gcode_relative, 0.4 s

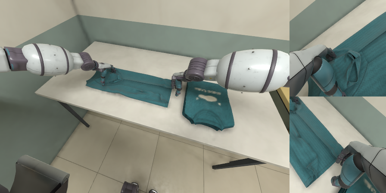R 689 -36 888, -13 -5 -99, 92 36 -14, 50, tips 21 23 153, 29 93 155, 6 93 154. L 721 495 822, -1 0 -100, -100 7 1, 119, tips 22 20 148, 30 -140 147, 6 -138 150. Base. Head 17 53. Camera 183 22 1441, 57 18 -80, 30 -96 0

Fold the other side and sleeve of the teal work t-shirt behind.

T2 G91 G1 X-3.5 Y0.6 Z-2.3
T2 M100 (thumb) -0.6 4.1 -3.2
T2 M100 (index) 0.2 -3.5 -1.9
T2 M100 (middle) -0.2 -5.7 -4.8
